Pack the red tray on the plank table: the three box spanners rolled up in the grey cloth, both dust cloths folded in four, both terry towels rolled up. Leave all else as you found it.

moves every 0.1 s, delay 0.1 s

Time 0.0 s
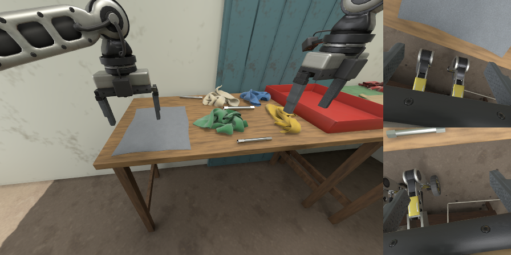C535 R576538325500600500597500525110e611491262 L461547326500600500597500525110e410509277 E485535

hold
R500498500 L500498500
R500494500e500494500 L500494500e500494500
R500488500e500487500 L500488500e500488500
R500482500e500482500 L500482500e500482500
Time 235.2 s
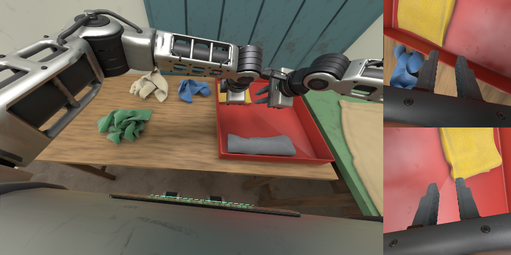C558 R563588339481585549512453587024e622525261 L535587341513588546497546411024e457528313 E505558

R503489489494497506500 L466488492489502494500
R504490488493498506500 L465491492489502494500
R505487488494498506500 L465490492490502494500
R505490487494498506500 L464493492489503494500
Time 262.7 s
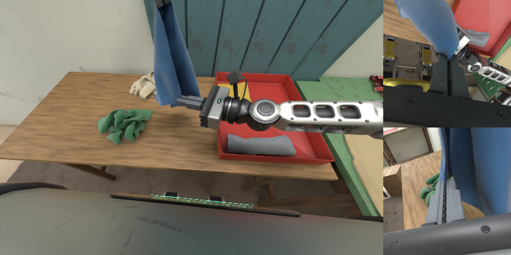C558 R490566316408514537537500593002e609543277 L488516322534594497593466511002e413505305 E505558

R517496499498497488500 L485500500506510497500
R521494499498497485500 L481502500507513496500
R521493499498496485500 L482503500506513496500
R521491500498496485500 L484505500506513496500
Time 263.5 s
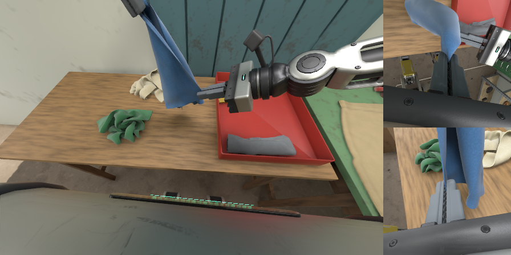C558 R506559315417549527527493596002e610501274 L476520322544590500587458474002e401513299 E505558

R516485501498496484500e490465485 L488511499506512496500
R515483501498497484500e491471485 L489513498506513496500
R513482501498497485500e491477488 L490514498507513496500
R512481502498496485500e492482491 L492515498507513496500
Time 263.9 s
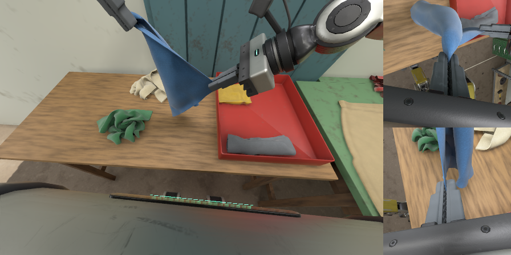C558 R512552315430568521521491597002e606485267 L471525321549587500577456454002e394519295 E505558

R510480502498496485500e492486494 L494515498506513497500
R509479502498497485500e491488497 L495516498506513496500
R508479502498497485500e489489500 L497516498506513496500
R506479502497496485500e487490504 L498517498507512496500
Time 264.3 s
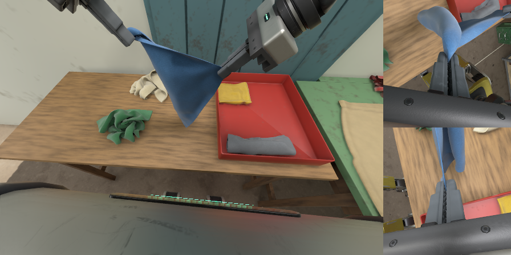C558 R517543316445582516514490599002e602479264 L469531320554584498564457437003e389525290 E505558

R504479502497496486500e487492506 L500517498507512496500
R501481501499498491500e493498506 L500517498508509494500
R499484500e499502504 L501517498509506491500
R498486500500500499500e500501502 L502518497510504490500
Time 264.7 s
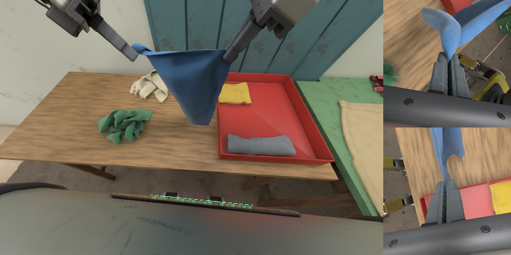C558 R518535316459590512508491599002e598476266 L469539320560580499551461423003e385530285 E505558

R497486500e497498500 L503517498510504489500
R495486500 L504517498510504489500
R495486501500500499500e496499503 L505517498511504490500
R494487501e496501506 L506516498511504490500
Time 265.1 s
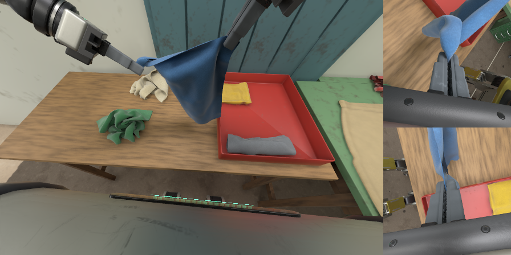C558 R517530316459591511508491599002e597475267 L470545319571570505541465416003e379534274 E505558

R493488501e494500506 L507516499510505490500
R492488501500500499500 L508516498510505490500
R491488500 L509515498510505489500
R489489500500500499500 L510514498510504489500
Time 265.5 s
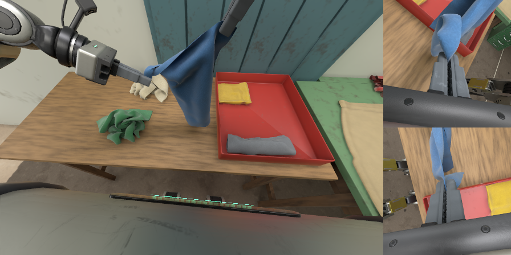C558 R513524317461591511508491599002e594475269 L473553318582556510529474408003e375535266 E505558

R489489501 L510513498510504490500
R488490501 L511512498510504490500
R487491501500500499500 L512512498510504490500
R486492500 L513511498511504490500
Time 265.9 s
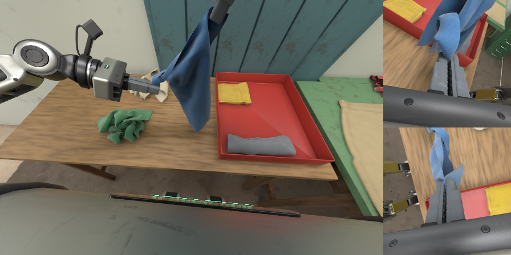C558 R508519317462592511508491599002e590473270 L478558317591541512520484403003e374538262 E505558

R486493501 L514510498511505490500
R486494501e486494502 L514509498511504490500
R486496501 L513508498510504490500
R491497500500500499500 L508504499506502494500
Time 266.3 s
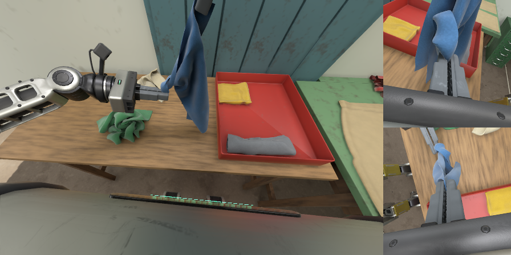C558 R503517317463592511508491599002e584470271 L483562316596527512514495401003e376546262 E505558

L503502500502501498500
hold
hold
hold
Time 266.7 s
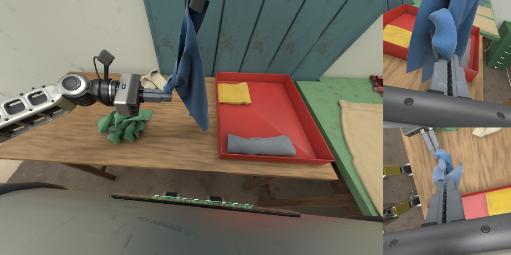C558 R501516317464593511508491599002e581469272 L485563316597520511512500401003e378550262 E505558

hold
hold
hold
hold
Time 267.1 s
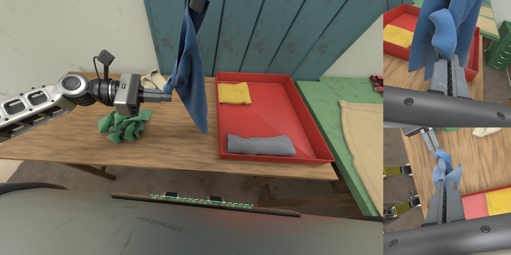C558 R501516317464592511508491599002e581469272 L485563316597520511511500401003e378550262 E505558

hold
hold
hold
hold
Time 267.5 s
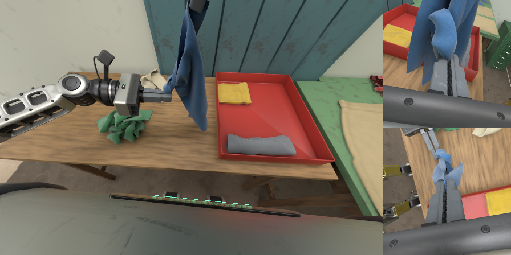C558 R501516317464592511508491599002e581469272 L485563316597520511511500401003e378550262 E505558

hold
hold
hold
hold
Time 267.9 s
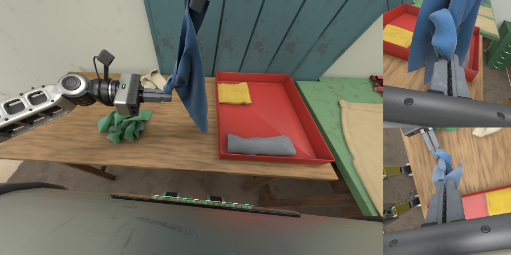C558 R501516317464592511508491599002e581469272 L485563316597520511511500401003e378550262 E505558

L499500500500500500514
L499501500500500500527
L498502500
L497502499500500500504
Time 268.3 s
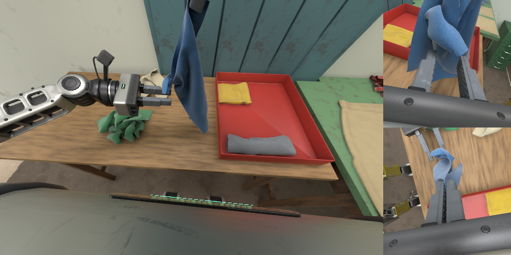C558 R501516317464592511508491599002e581469272 L485564316597520511512500401030e378550262 E505558

L492502499
L487503498500501500503
L484504498
L484504498500500500503
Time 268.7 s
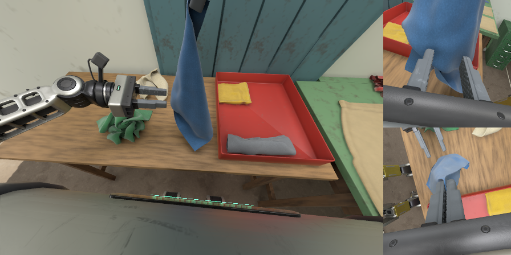C558 R501516317463592511508491599002e581469272 L481565316597521511511500401037e376549260 E505558

L484504498
L485503498e494486492
L490502499
hold
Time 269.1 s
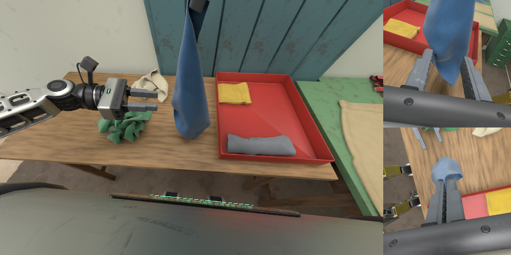C558 R501516317463592511508491599002e581470272 L474566315597521511511500401040e374545255 E505558

hold
hold
hold
hold
